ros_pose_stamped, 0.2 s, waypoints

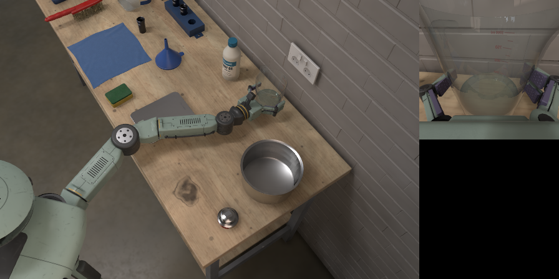R 904 -613 956, 77 -63 -9, -63 -78 0, 120. Camera -87 -581 2198, 51 11 -86, 21 -98 -1
pose: {position: {x: 0.9035, y: -0.6128, z: 0.9565}, orientation: {x: 0.697, y: -0.247, z: 0.635, w: 0.224}}
gripper: {position: 0.1199}

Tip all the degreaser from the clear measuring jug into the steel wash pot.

pose: {position: {x: 0.9047, y: -0.6137, z: 0.9566}, orientation: {x: 0.695, y: -0.250, z: 0.635, w: 0.228}}
gripper: {position: 0.1200}
